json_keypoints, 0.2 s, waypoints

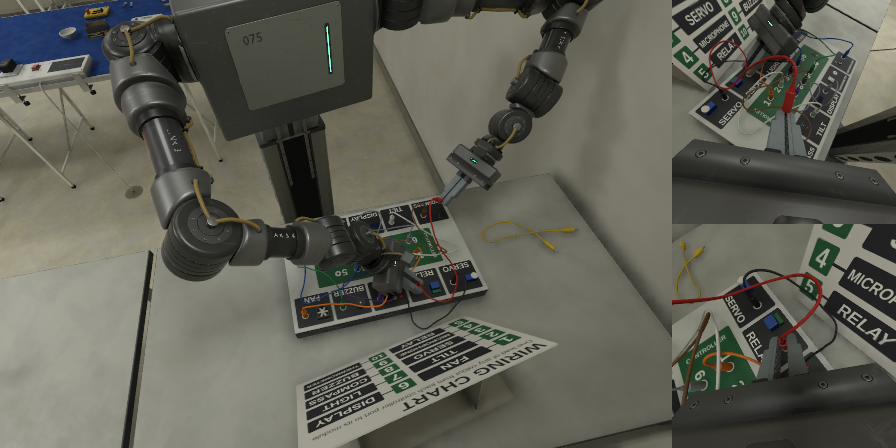R 502 125 68, 38 58 -72, 84 -55 0, 11. L 367 258 169, 19 -74 -65, -97 -24 -1, 2. Base. Camera 774 -129 831, -55 15 -82, 36 93 -6
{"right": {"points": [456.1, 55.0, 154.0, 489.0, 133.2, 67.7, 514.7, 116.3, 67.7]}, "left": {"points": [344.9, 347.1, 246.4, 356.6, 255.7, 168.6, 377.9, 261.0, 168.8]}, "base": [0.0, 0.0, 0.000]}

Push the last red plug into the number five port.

{"right": {"points": [457.2, 55.9, 143.3, 493.7, 130.4, 56.0, 510.4, 119.5, 56.0]}, "left": {"points": [346.7, 348.0, 245.6, 359.2, 256.8, 168.0, 378.6, 261.6, 168.1]}, "base": [0.1, 0.0, 0.000]}
